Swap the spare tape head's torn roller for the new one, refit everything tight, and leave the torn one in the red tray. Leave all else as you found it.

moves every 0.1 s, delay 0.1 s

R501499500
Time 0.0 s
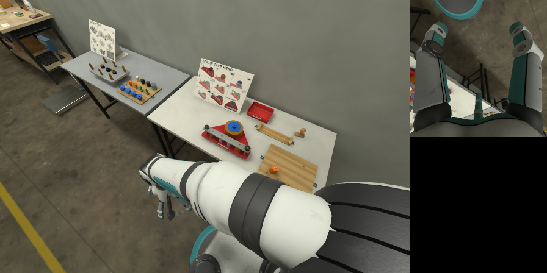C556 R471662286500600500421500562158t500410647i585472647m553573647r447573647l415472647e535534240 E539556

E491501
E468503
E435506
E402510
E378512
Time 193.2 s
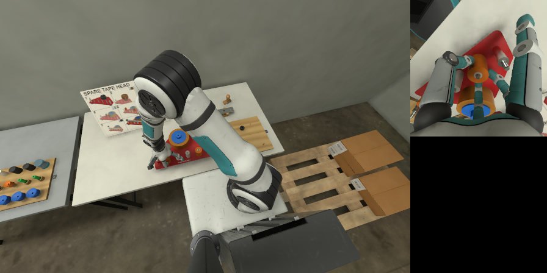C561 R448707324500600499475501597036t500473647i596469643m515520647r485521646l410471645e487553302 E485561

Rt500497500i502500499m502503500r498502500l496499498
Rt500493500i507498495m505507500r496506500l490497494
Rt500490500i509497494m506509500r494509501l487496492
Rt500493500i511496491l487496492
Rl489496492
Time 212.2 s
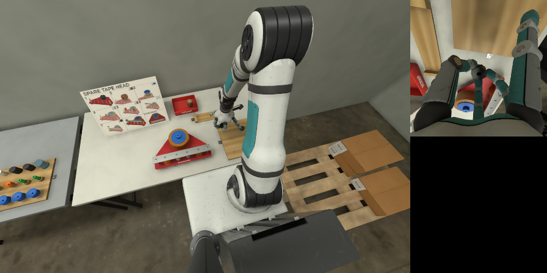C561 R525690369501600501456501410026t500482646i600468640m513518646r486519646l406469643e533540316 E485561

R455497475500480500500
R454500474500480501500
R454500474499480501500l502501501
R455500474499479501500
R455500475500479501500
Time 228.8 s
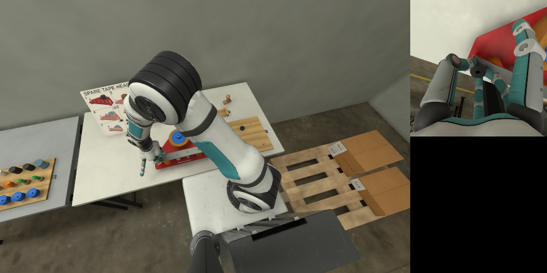C561 R437698321500600500597500477024t500479646i589471645m512516646r489517646l400468640e488550296 E485561

R501498499500495500500t500500499
R501499499500492500500t500500499m500500499r500500499
R501499499500482501500t500498499m501501499r499501499
R501499499500471501500t500494500i507498497m505506499r495506499l496499497
R501499500500460500500t500490500i513496493m507508499r493509500l493498495
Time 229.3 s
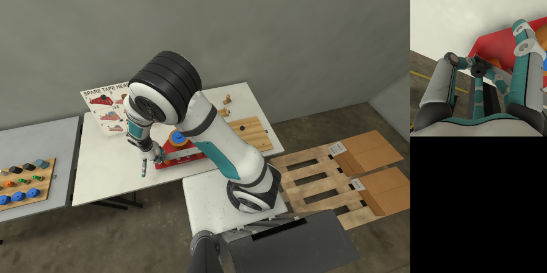C561 R437698321500600500600500493030t500476646i589471645m513519647r487518646l400468640e488550297 E485561

R501499500500452500500t500493501i513496492m506507500r495506501l490497492
R502499499500448500500t500498501i515495489m503504501l493497494
R502499499500448500500i512496491l494498495
R501499499500448500500t500501500i509497493l496498496
R501499500500448500500i505498496m499499500
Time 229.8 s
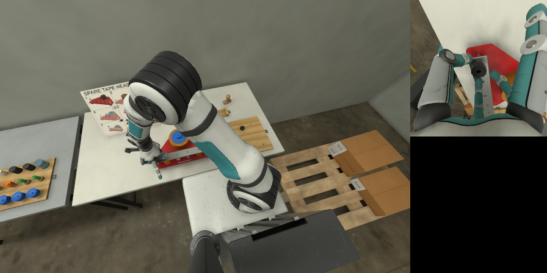C561 R437698321500600500569500572047t500469647i607465634m519526647r482526647l391464632e488550297 E485561

R502499500500448500500
R502499499500448500500l497499497
R501499499500448500500i501500499
R501499499500448500500
R501499499499448500500
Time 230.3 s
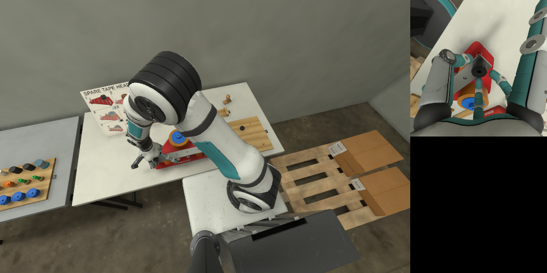C561 R437698321500600500478500598046t500469646i612463630m518525647r482526647l389464631e488550296 E485561

R501499499499449500500
R501499500500449500500
R501499500500448500500
R501499499500448500500
R502499499500448501500
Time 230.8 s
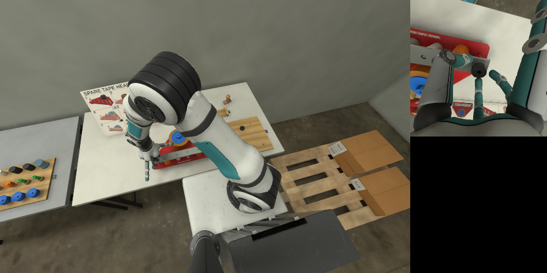C561 R437698321501600500404501527046t500469646i613463629m518525647r482526647l388463630e488550297 E485561

R502499499500448501500
R501499500500448500500
R501499500500448500500
R501499499500448500500
R501499499500448500500
